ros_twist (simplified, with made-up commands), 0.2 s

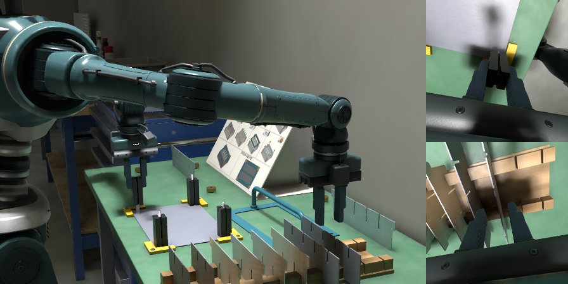R 494 -486 112, 0 0 -100, 99 -16 0, 32. L 296 34 82, 0 0 -100, -99 17 0, 26. Base. Camera -229 -1357 529, 46 86 -23, 88 -48 -3

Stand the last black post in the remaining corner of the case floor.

right_twist: {linear: {x: 0.000, y: 0.000, z: 0.000}, angular: {x: 0.00, y: 0.00, z: 0.00}}
right_gripper: {position: 0.032}
left_twist: {linear: {x: 0.001, y: 0.000, z: -0.076}, angular: {x: 0.00, y: 0.00, z: 0.00}}
left_gripper: {position: 0.000}
cmd_vel: {linear: {x: 0.000, y: 0.000}, angular: {z: 0.00}}
